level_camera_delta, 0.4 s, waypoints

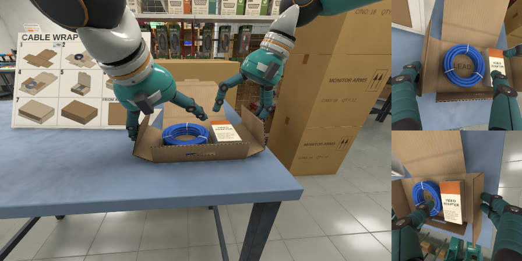R 101 136 359, -38 92 6, 92 38 5, 87, tips 0 -52 145, 12 52 146, -12 53 147. L -59 136 298, 16 80 58, 97 -23 6, 126, tips 0 76 146, 12 -74 146, -12 -79 145. Base. Head -25 27. Camera 1067, 0 46 89, 100 0 0

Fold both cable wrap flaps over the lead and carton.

R473493499501500491496t500500500i500497500m500494500 L523489499515497502494i500500500m500511504 B500500500
